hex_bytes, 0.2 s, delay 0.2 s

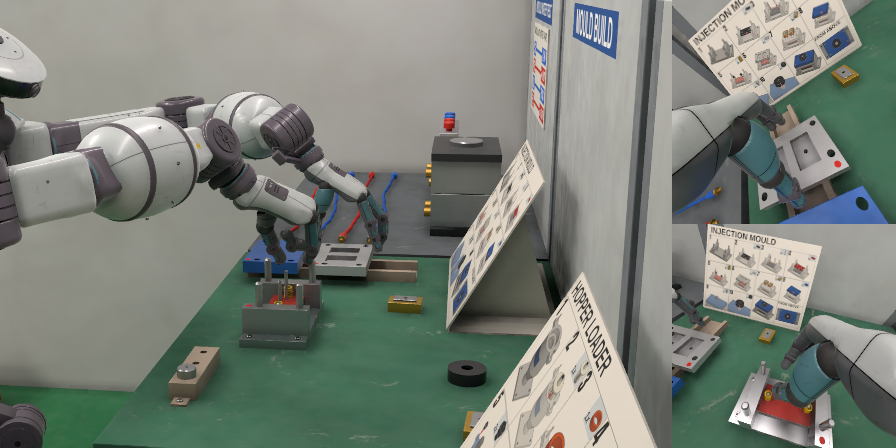R -75 456 1559, 6 92 38, 99 1 -17, 13, tips 21 34 153, 23 82 155, 9 54 92. L 14 510 1841, 1 100 0, -99 1 13, 117, tips 21 11 153, 34 -127 155, 9 -126 154. Camera 1381, 0 25 97, 100 1 0

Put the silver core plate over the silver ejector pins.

67997876280678A7FAE3B8008008008008008008008008008017FF800800800800058800800800800800800800800800
